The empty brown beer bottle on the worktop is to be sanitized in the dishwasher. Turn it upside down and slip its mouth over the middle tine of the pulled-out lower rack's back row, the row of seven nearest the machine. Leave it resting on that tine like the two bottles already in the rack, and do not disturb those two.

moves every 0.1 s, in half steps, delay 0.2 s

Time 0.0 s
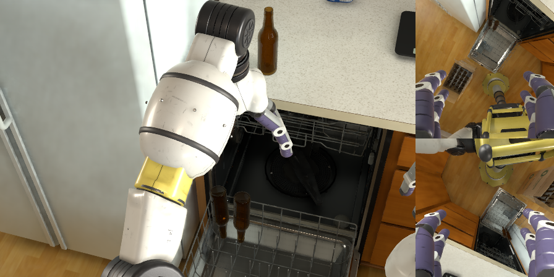C549 R618773443500600500403500476202t529383735i529616735m471616735r471384735e725731416 L497766466500600500597500524202t529617735i529383734m471383734r471617734e459738369

hold
R500496500 L501496498
R501484498e501486498 L501484498e502484497
R500470497e502470497 L502468497e504468495
R501456496e501456496 L502452497e506454495
R500448497e500454497 L501446498e510452497
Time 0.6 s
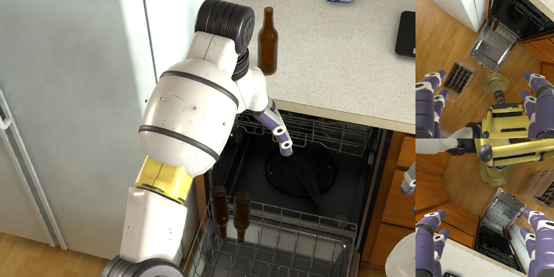C549 R618771443500600500403500476202t529383735i529616735m471616735r471384735e725730415 L497764466500600500597500524202t529617735i529383734m471383734r471617734e460737369

R499442502e497452498 L499444502e511452498
R499448502e497456500 L499450502e510454500
R500452500e500456500 L499454502e507454498
R503458500e503458500 L500458500e504456495
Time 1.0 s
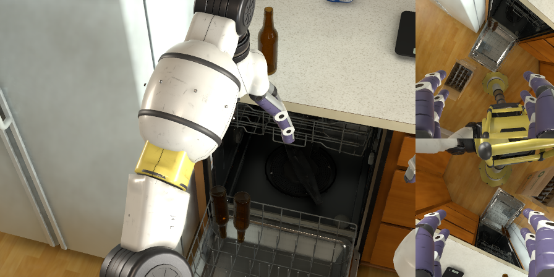C549 R618760443500600500403500476202t529383735i529616735m471616735r471384735e724720415 L497752465500600500597500524202t529617735i529383734m471383734r471617734e462727369

R502460501e503458500 L500458500e502456494
R499458502e502458501 L500456500e502456497
R499456502e499458502 L499458502e502456497
R499456502e500458500 L499460502e502456497
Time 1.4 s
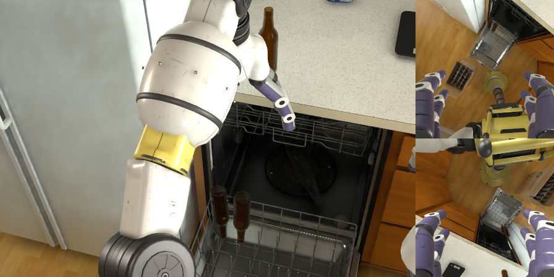C549 R618751443500600500403500476202t529383735i529616735m471616735r471384735e724711415 L497743465500600500597500524202t529617735i529383734m471383734r471617734e463718369

R500456500e500458500 L499458502e501456498
R500460500e502458501 L500460500e501458498
R499468502e505462504 L499468502e496458495
R499480502e504472505 L500480503e494468495
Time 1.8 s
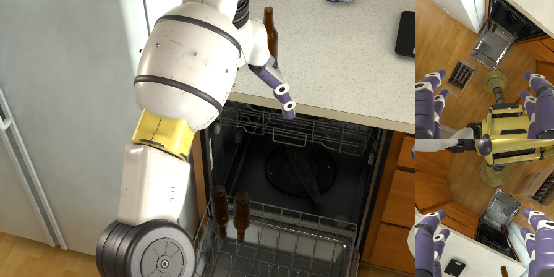C549 R618741443500600500403500476202t529383735i529616735m471616735r471384735e724702415 L497734466500600500597500524202t529617735i529383734m471383734r471617734e464709368

hold
hold
hold
R500498500
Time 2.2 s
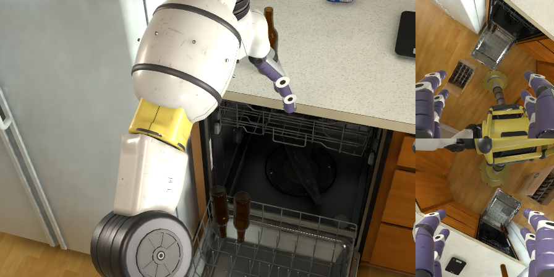C549 R618738443500600500403500476202t529383735i529616735m471616735r471384735e724696416 L497731466500600500597500524202t529617735i529383734m471383734r471617734e463703368

hold
L501506508
L500528533
L498552559505500496500t500495500i500505500m500505500r500495500
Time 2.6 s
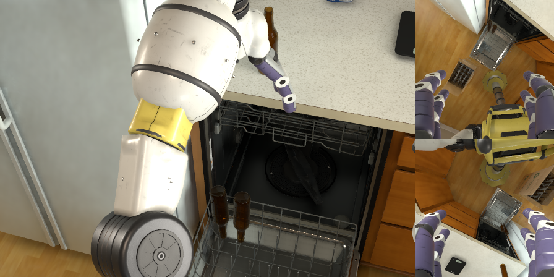C549 R618738443500600500403500476202t529383735i529616735m471616735r471384735e724697416 L497731466500600500597500524202t529617735i529383734m471383734r471617734e463703368

L494570581513500492500
R499500502 L493576590524502488500t500489500i500512500m500512500r500488500e444530501
L497582590535506484500t500499501i500503501m500503501r500497501e419532481
L499586592542512481500t500493502i500512503m500512503r500488503e394542468
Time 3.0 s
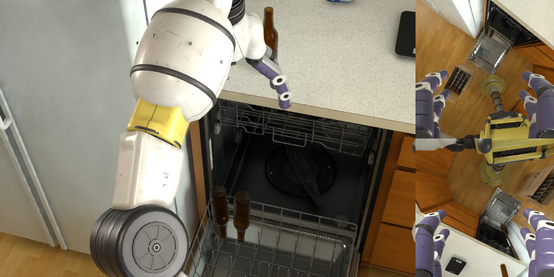C549 R618738443500600500403500476202t529383735i529616735m471616735r471384735e725697416 L497742479503600505597496524197t529612735i529389735m471389735r471611735e461707373

L497586593548518479500t500496499i500507499m500507499r500493499e380556463
L497578593553522480500t500492499i500508499m500508499r500492499e377566460
L497578593557524481500t500493499i500506498m500506498r500494498e375580463
L498580596560524483500t500492499i500510499m500510499r500490499e378590466
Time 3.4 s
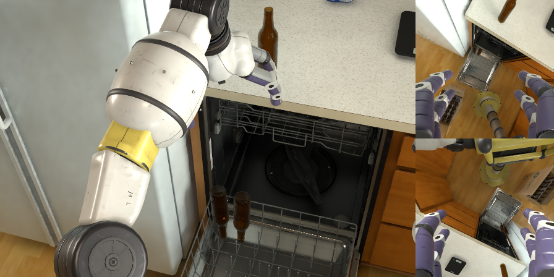C549 R618738443500600500403500476202t529383735i529616735m471616735r471384735e725697416 L497761503517593534597479508175t529602735i529402735m471402735r471598735e440719370

L495586596562524484500t500492500i500511500m500511500r500489500e384600471
L498588596562524487500t500492500i500512500m500512500r500488500e396610479
L501584596563522490500t500492500i500512500m500512500r500488500e413614492
L507586600564520491500t500492500i500512500m500512500r500488500e432614507
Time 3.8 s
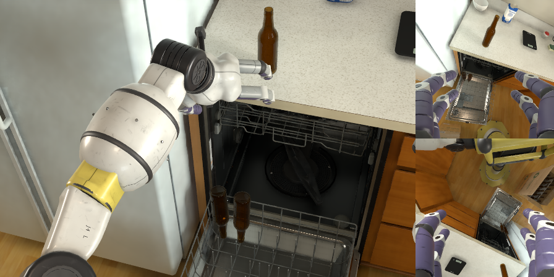C549 R618738443500600500403500476202t529383735i529616735m471616735r471384735e725697416 L498776521530575559595473485154t529593735i529413735m471413735r471588735e425732367

L514586601565518494500t500492500i500512500m500512500r500488500
L517576590558514496500t500491500i500505500m500505500r500495500
L515550559541508496500t500491500i500505500m500505500r500495500
L512528534525504496500t500490500i500504500m500504500r500496500
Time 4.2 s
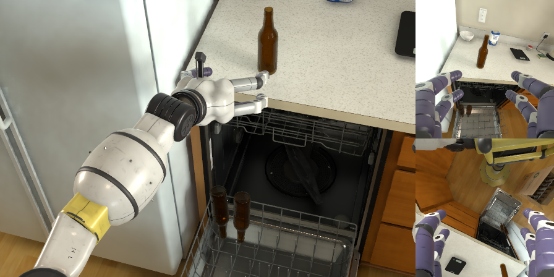C549 R618738443500600500403500476202t529383735i529616735m471616735r471384735e725696416 L500792543542545579591482462128t529582735i529428735m471428735r471572735e413753371

L509520524518500496500t500497500i500502500m500502500r500498500
L507522528516500499500t500494500i500514499m500514499r500486499
L507524530516502499500t500498500i500501500m500501500r500499500e518492519
L508524529513502500500t500494500i500506500m500506500r500494500e512514521
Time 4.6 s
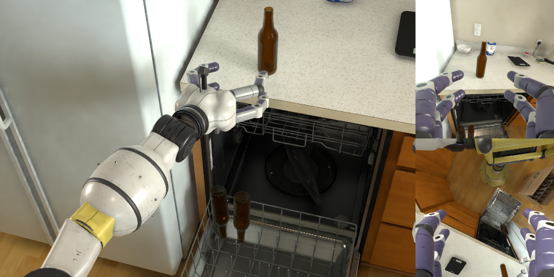C549 R618738443500600500403500476202t529383735i529616735m471616735r471384735e724696416 L503797551545530584589488457115t529572735i529431735m471431735r471569735e412763376

L508522529513502500500t500498500i500494500m500494500r500506500e495564524
L507526538516500499500i500496500m500496500r500504500e489606532
L504528548518500499500e492632537
L511532551521502498500e502640541
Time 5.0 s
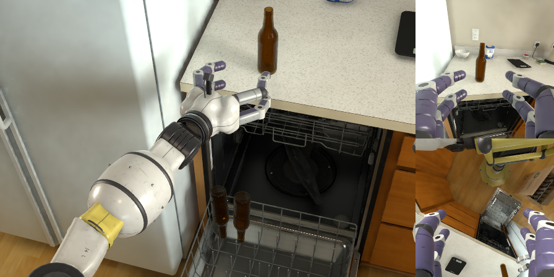C549 R618738443500600500403500476202t529383735i529616735m471616735r471384735e724696416 L506802557547523585588492454107t529567735i529435734m471435734r471565734e414767380

L509534554521500498500e510640543
L514534558522500497500
L522544564522500494500
L525552569519500492500
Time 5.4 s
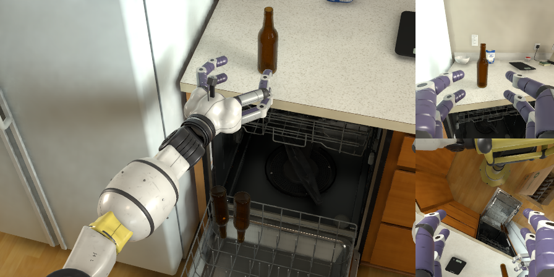C549 R618738443500600500403500476202t529383735i529616735m471616735r471384735e724697416 L508808568548512587588499452109t529568735i529433734m471432734r471567734e415787388

L527548568513498492500
L523530550
L514514525505496496500
hold
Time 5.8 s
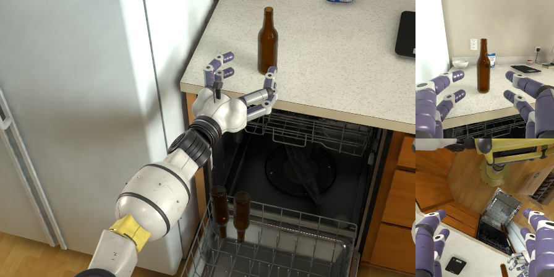C549 R618738443500600500403500476202t529383735i529616735m471616735r471384735e724697416 L514817582550501587587500450109t529568735i529432734m471432734r471568734e426808400

L498502503
hold
L504502511
L513508532
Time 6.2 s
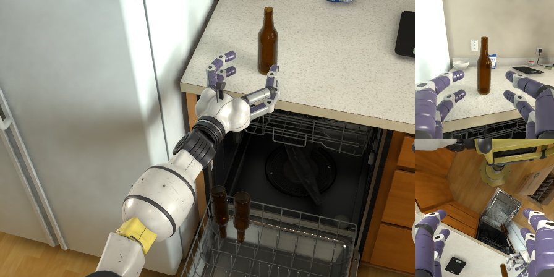C549 R618738443500600500403500476202t529383735i529616735m471616735r471384735e724697416 L514818583548500588588500452109t529568735i529432734m471432734r471568734e427813401

L524516558
L535516574
L539514577t500499500i500502500m500502500r500498500
L538508576t500494500i500509500m500509500r500491500
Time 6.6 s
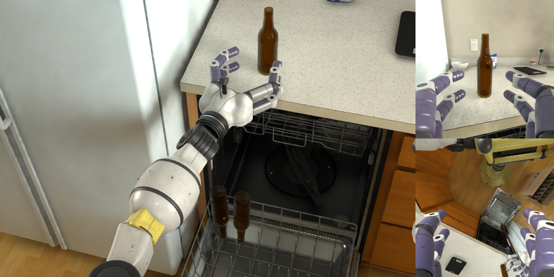C549 R618738443500600500403500476202t529383735i529616735m471616735r471384735e724696416 L518820591549499587587500451109t529568735i529432734m471432734r471568734e433811406

L532506567t500495500i500505500m500505500r500495500e588494546
L525502554t500495500i500505500m500505500r500495500
L518500536t500495500i500504500m500504500r500496500
L508498519t500498500
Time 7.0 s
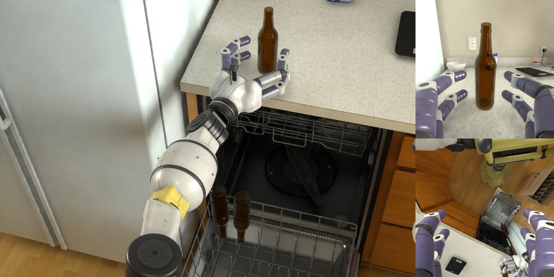C549 R618738443500600500403500476202t529383735i529616735m471616735r471384735e724696416 L526822606550499587587500450098t529562735i529438734m471438734r471562734e457805420

Lt500492499i500513499m500513499r500487499
Lt500497500i500503500m500503500r500497500
Lt500492499i500509499m500509499r500491499
Lt500496500i500504500m500504500r500496500
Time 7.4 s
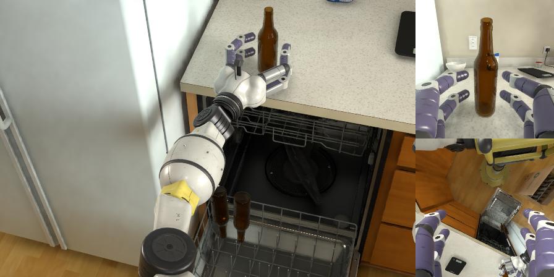C549 R618738443500600500403500476202t529383735i529616735m471616735r471384735e724696416 L527821609549500587587500451083t529556734i529447734m471447734r471553734e460805421

Lt500496500
Lt500496501i500504501m500504501r500496501
Lt500496501i500504501m500504501r500496501
Lt500495500i500504500m500504500r500496500
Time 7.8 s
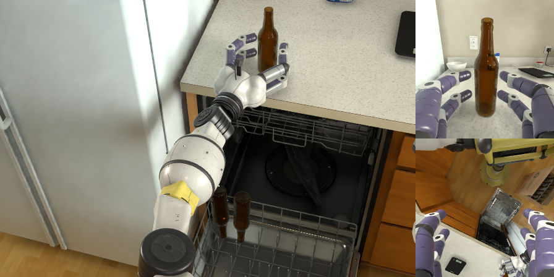C549 R618738443500600500403500476202t529383735i529616735m471616735r471384735e724696416 L527822609548500588588500452072t529550734i529452734m471452734r471548734e460805421

Lt500495500i500505500m500505500r500495500
Lt500494500i500505500m500505500r500495500
Lt500495500i500505500m500505500r500495500
Lt500495500i500505500m500505500r500501500
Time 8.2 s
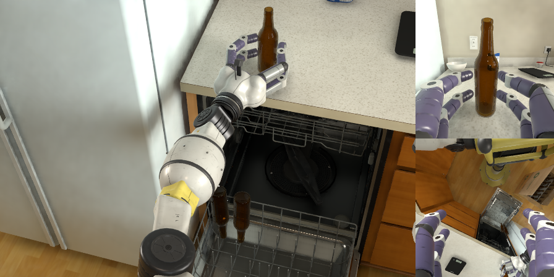C549 R618738443500600500403500476202t529383735i529616735m471616735r471384735e724696416 L527822609548500588588500452061t529544735i529457735m471457735r471543735e460805421

Lt500499500i500505500m500505500
Lt500495498i500506498m500506498r500492498
Lt500488497i500515496m500515496r500482496
Lt500482495i500523493m500523493r500474493
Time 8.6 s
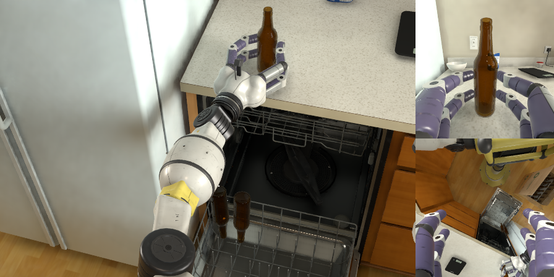C549 R618738443500600500403500476202t529383735i529616735m471616735r471384735e724696416 L527822609548500588588500452054t529541735i529461735m471461735r471543735e460805421

Lt500482495i500524493m500524493
L498494496i500524492m500524492
L494476485498500499500
L490460470497500500500
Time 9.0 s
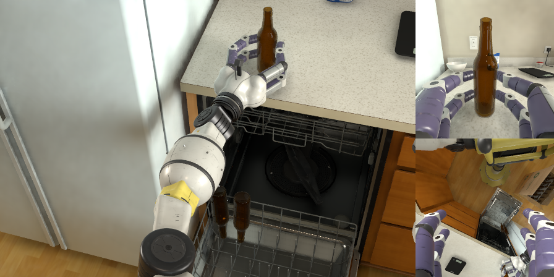C549 R618738443500600500403500476202t529383735i529616735m471616735r471384735e724696416 L527822609548500588588500452051t529539734i529462734m471462734r471539734e460805421

L485456446498502506500
L481468423501502516500
L472480401504504525500
L468494386505508536500
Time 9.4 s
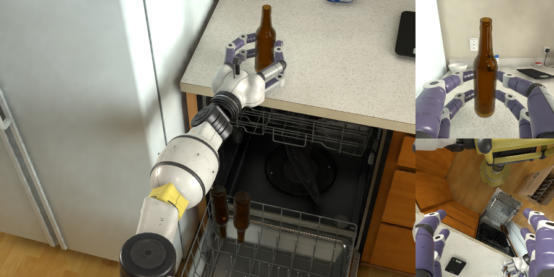C549 R618738443500600500403500476202t529383735i529616735m471616735r471384735e725697416 L524814599547503588588504453051t529539734i529462734m471462734r471539734e445802414

L467506378505510544500
L473526372504508551500
L487554385502506557500
L503580407503506562500e464426455
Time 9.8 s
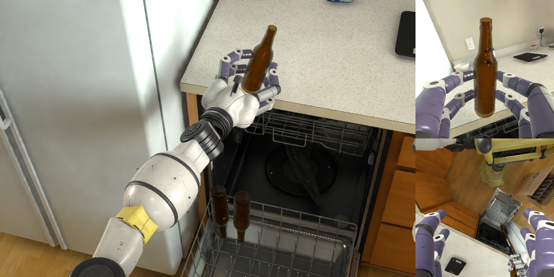C549 R618738443500600500403499476202t529383735i529616735m471616735r471384735e725697416 L517814577545512588584528453051t529539734i529462734m471462734r471539734e427799401

L515594436502508564500e493426482
L518602456500506563500e515428504
L524602468499506562500e533434522
L530598477500508563500e544432531
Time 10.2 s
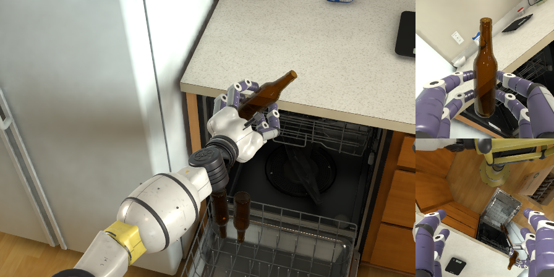C549 R618738443500600500403500476202t529383735i529616735m471616735r471384735e725697416 L517830560538526589563563454051t529539734i529462734m471462734r471539734e416791390

L528598486500508563500e559432542
L525594494500508563500e568440549
L525596496500508563500e577446553
L525592496502508564500e583452555
